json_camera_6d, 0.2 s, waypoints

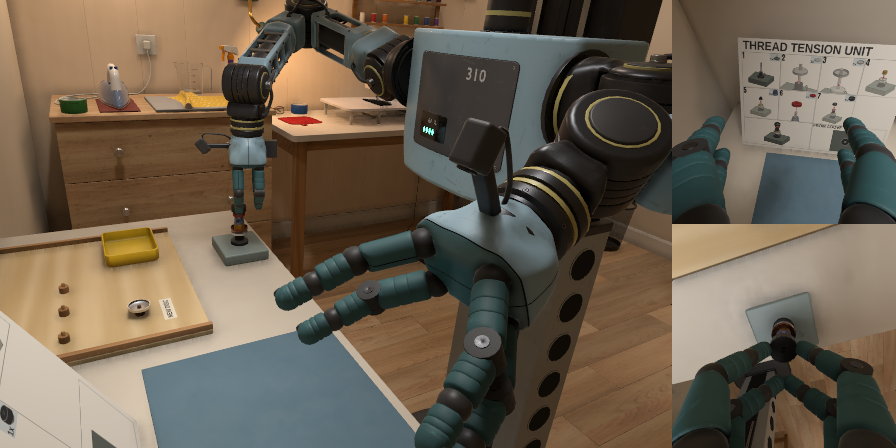R -166 -38 915, -5 92 38, -21 -39 90, 21, tips 18 -19 131, 19 19 131, -19 6 126, -19 -6 126. L 16 81 271, -76 58 -28, -55 -35 76, 112, tips 19 66 131, 19 -66 131, -19 -66 131, -19 66 131. Base. Camera 428, 6 -92 -38
{"right": {"position": [-0.166, -0.038, 0.915], "rotation": [-0.976, 0.033, -0.217, -0.213, -0.387, 0.897], "gripper": 0.021, "thumb": [0.018, -0.019, 0.131], "index": [0.019, 0.019, 0.131], "middle": [-0.019, 0.006, 0.126], "ring": [-0.019, -0.006, 0.126]}, "left": {"position": [0.016, 0.081, 0.271], "rotation": [-0.340, -0.732, -0.590, -0.551, -0.353, 0.756], "gripper": 0.112, "thumb": [0.019, 0.066, 0.131], "index": [0.019, -0.066, 0.131], "middle": [-0.019, -0.066, 0.131], "ring": [-0.019, 0.066, 0.131]}, "base": [0.000, 0.000, 0.000]}

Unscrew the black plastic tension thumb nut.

{"right": {"position": [-0.169, -0.041, 0.921], "rotation": [-0.844, 0.164, -0.511, -0.533, -0.353, 0.769], "gripper": 0.006, "thumb": [0.018, -0.002, 0.124], "index": [0.019, -0.007, 0.120], "middle": [-0.019, -0.002, 0.122], "ring": [-0.019, 0.003, 0.122]}, "left": {"position": [0.016, 0.081, 0.271], "rotation": [-0.341, -0.732, -0.589, -0.551, -0.353, 0.756], "gripper": 0.112, "thumb": [0.019, 0.066, 0.131], "index": [0.019, -0.066, 0.131], "middle": [-0.019, -0.066, 0.131], "ring": [-0.019, 0.066, 0.131]}, "base": [0.000, 0.000, 0.000]}
